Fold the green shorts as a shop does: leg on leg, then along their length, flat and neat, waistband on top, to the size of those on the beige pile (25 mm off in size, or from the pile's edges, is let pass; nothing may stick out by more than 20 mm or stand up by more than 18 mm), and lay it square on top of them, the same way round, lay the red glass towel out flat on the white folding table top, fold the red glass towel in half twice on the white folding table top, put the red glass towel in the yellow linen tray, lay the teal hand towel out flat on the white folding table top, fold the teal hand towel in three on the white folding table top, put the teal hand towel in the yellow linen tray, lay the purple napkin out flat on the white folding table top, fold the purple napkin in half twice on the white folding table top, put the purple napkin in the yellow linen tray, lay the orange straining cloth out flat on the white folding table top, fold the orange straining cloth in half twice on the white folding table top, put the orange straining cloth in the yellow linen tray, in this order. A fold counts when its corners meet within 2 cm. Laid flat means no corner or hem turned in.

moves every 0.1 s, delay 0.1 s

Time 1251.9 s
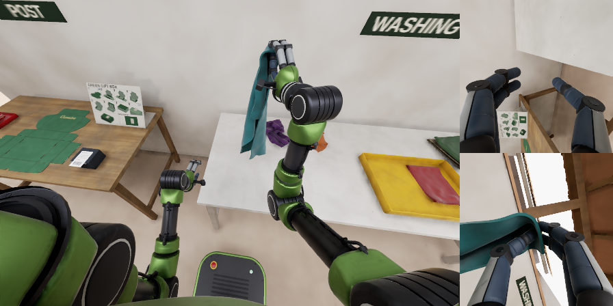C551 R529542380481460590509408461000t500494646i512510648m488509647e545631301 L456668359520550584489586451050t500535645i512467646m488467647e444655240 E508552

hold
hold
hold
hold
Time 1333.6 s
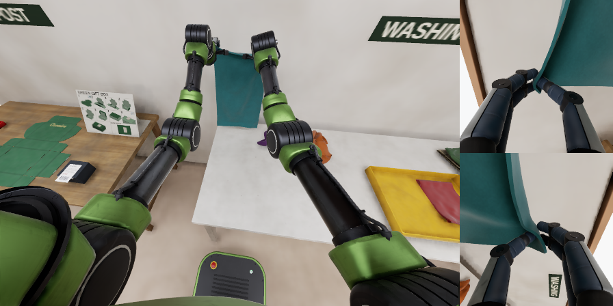C552 R540576463523512597503401512000t500494646i512510648m488508647e541584331 L482572470518513598497599488000t500507646i512494648m488496647e461592343 E508552

hold
hold
hold
hold
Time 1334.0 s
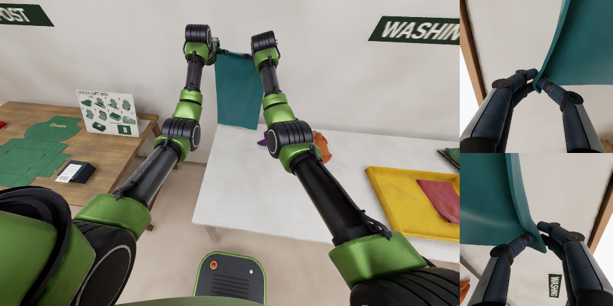C552 R540576463523512597503401512000t500494646i512510648m488508647e541584331 L482572470518513598497599488000t500507646i512494648m488496647e461592343 E508552

hold
hold
hold
hold
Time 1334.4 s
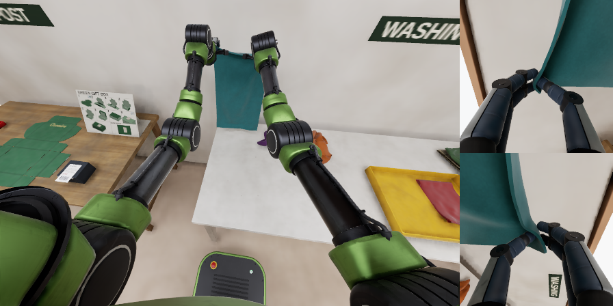C552 R540576463523512597503401512000t500494646i512510648m488508647e541584331 L482572470518513598497599488000t500507646i512494648m488496647e461592343 E508552

hold
hold
hold
hold
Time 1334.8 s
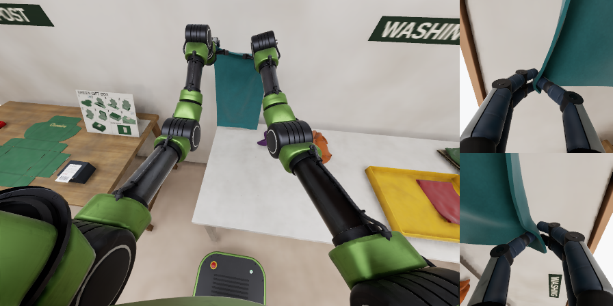C552 R540576463523512597503401512000t500494646i512510648m488508647e541584331 L482572470518513598497599488000t500507646i512494648m488496647e461592343 E508552

hold
hold
hold
hold
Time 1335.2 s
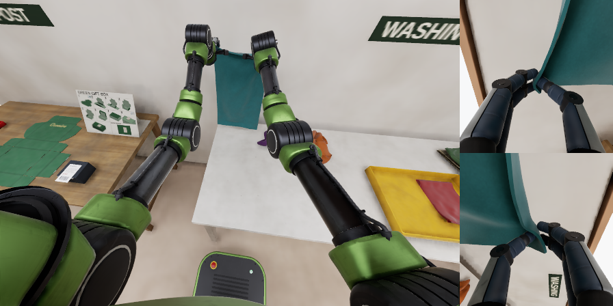C552 R540576463523512597503401512000t500494646i512510648m488508647e541584331 L482572470518513598497599488000t500507646i512494648m488496647e461592343 E508552

hold
hold
hold
hold
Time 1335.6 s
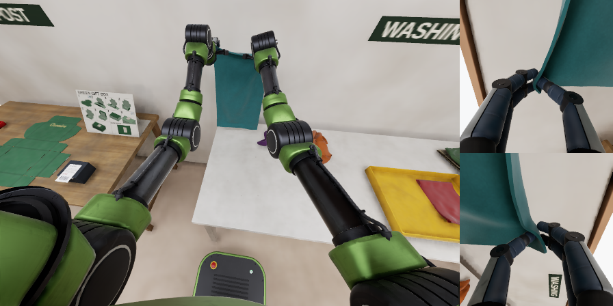C552 R540576463523512597503401512000t500494646i512510648m488508647e541584331 L482572470518513598497599488000t500507646i512494648m488496647e461592343 E508552

hold
hold
hold
hold
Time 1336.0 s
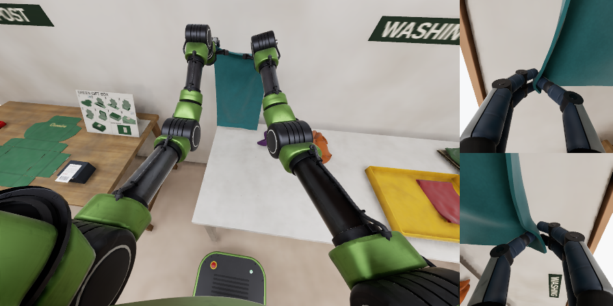C552 R540576463523512597503401512000t500494646i512510648m488508647e541584331 L482572470518513598497599488000t500507646i512494648m488496647e461592343 E508552

hold
hold
hold
R501501497 L501501498
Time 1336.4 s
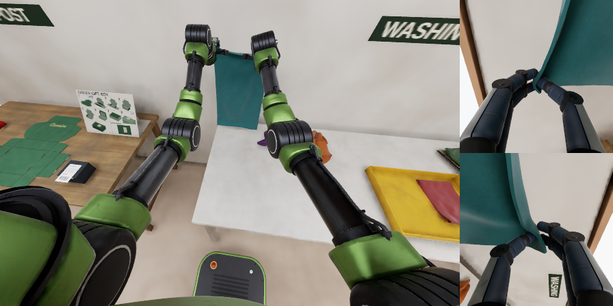C552 R540576463523512597503401512000t500494646i512510648m488508647e541584331 L482572470518513598497599488000t500507646i512494648m488496647e461592343 E508552

R501503497 L501503497
R501506496 L500506497
R501508495 L500508496
R500508493 L500508495
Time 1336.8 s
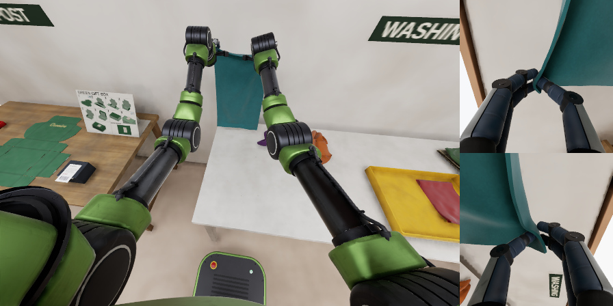C552 R540577462523512597503401512000t500494646i512510648m488508647e541585330 L482573469518513598497599488000t500507646i512494648m488496647e461593343 E508552

R500507491 L500507492
R499504489 L500504490
R499503487 L499503488
R499500487 L499501488
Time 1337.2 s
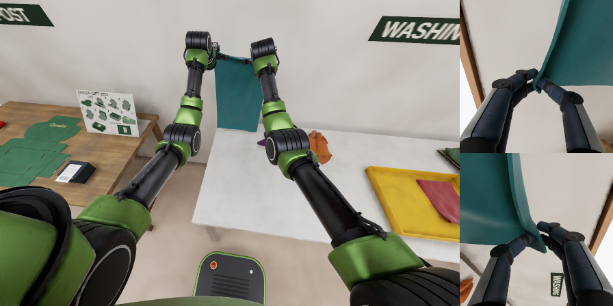C552 R540580460523512597503401512000t500494646i512510648m488508647e541590329 L482576467518513598497599488000t500507646i512494648m488496647e461597342 E508552

R499501487 L499500487
R499500488 L499500487
R499501487 L500500487
R499499487 L500499487
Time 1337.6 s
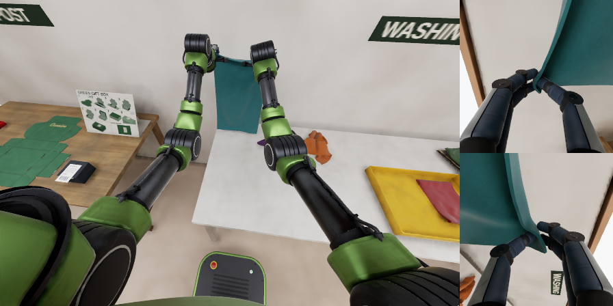C552 R539581456523512597503401512000t500494646i512510648m488508647e541595328 L481577463518513598497599488000t500507646i512494648m488496647e461601340 E508552

R499500487 L499500487
R499500488 L499499487
R499500488 L499500488
R500500487 L499500488
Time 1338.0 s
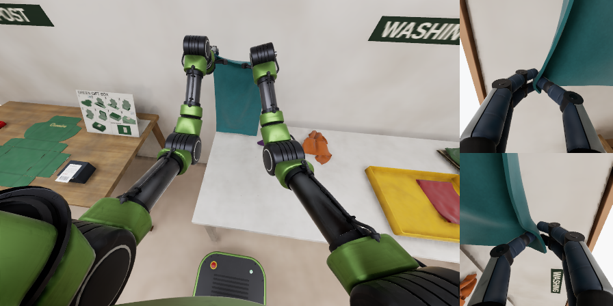C552 R538581452523512597503401512000t500494646i512510648m488508647e540599326 L481577460518513598497599488000t500507646i512494648m488496647e461604339 E508552

R500500487 L499500488
R500500487 L499500487
R499500488 L499501487
R499500488 L499501487
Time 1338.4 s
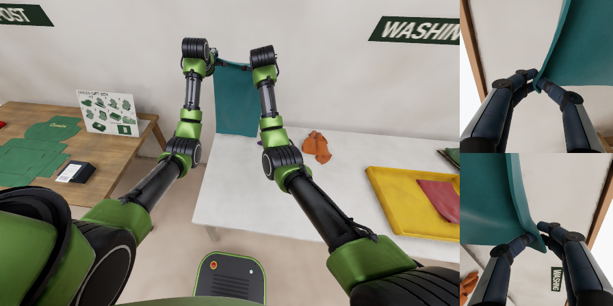C552 R538581448523512597503401512000t500494646i512510648m488508647e540603324 L480578456518513598497599487000t500507646i512494648m488496647e461608337 E508552

R499501488 L499500487
R499501487 L499500487
R499500487 L499500488
R499500487 L499500488
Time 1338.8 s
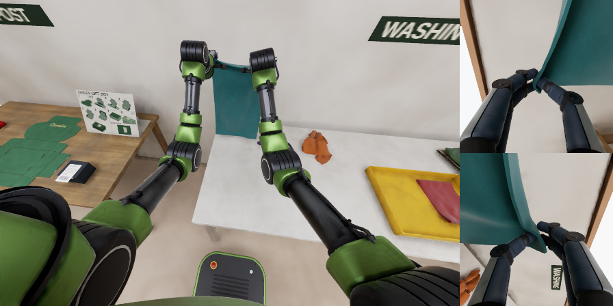C552 R538582444523512597503401512000t500494646i512510648m488508647e540606323 L480578452518513598497599488000t500507646i512494648m488496647e460611336 E508552

R499501487 L499501487
R499501487 L499501487
R499501487 L499500487
R499500487 L499500488
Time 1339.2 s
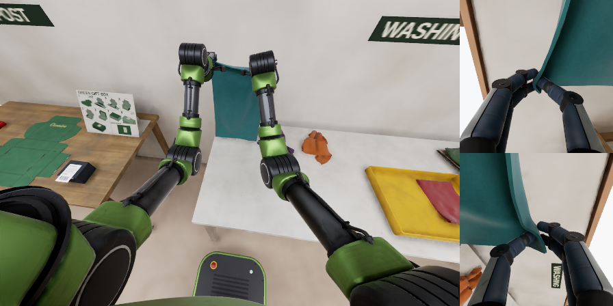C552 R537582440523512597503401512000t500494646i512510648m488508647e539610321 L479579448518513598497599488000t500507646i512494648m488496647e460614334 E508552

R499500488 L498500488
R499500488 L499501488
R500501488 L499500487
R500501488 L499501487
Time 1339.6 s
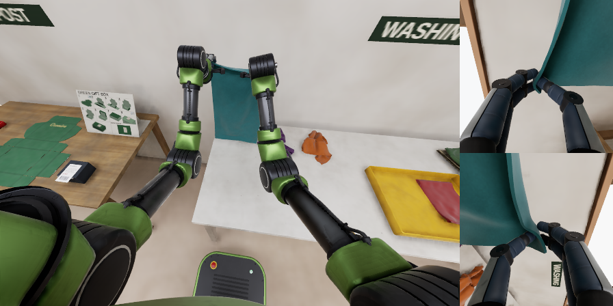C552 R536583437523512597503401512000t500494646i512510648m488508647e539613319 L479579444518513598497599488000t500507646i512494648m488496647e460616332 E508552

R500501487 L499501487
R499501487 L499501488
R498501487 L499500488
R498501488 L499500487
